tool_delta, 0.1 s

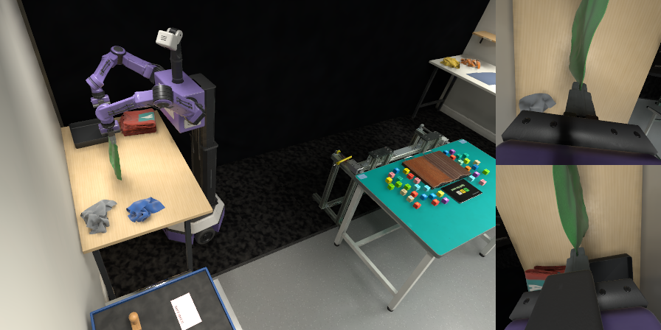R -756 1132 1675, 14 98 -16, -89 5 -45, 2. L -644 1137 1455, -3 98 18, 89 -5 45, 2. Base. Camera 2219, 5 65 76, 100 -8 0

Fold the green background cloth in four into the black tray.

R494469523507500502498 L496531522494501499499
